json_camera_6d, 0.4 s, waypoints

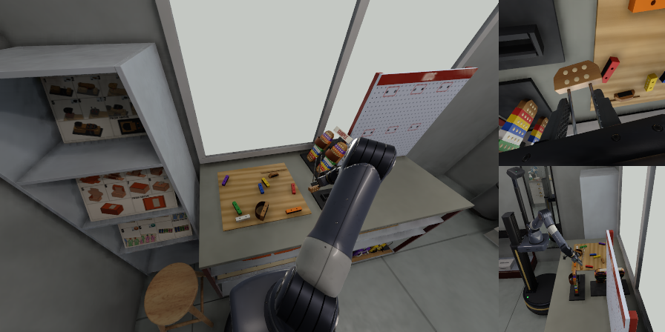R 376 94 935, -22 28 94, -91 29 -30, 38. Base. Head -12 43. Camera 843, 0 -73 -68
{"arm": {"position": [0.376, 0.094, 0.935], "rotation": [0.350, 0.918, -0.188, -0.911, 0.287, -0.297], "gripper": 0.038}, "base": [0.000, 0.000, 0.000], "head": [-0.205, 0.749]}

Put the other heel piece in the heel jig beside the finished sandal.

{"arm": {"position": [0.470, 0.104, 0.925], "rotation": [0.153, 0.988, -0.031, -0.978, 0.147, -0.150], "gripper": 0.027}, "base": [0.000, 0.000, 0.000], "head": [-0.204, 0.749]}
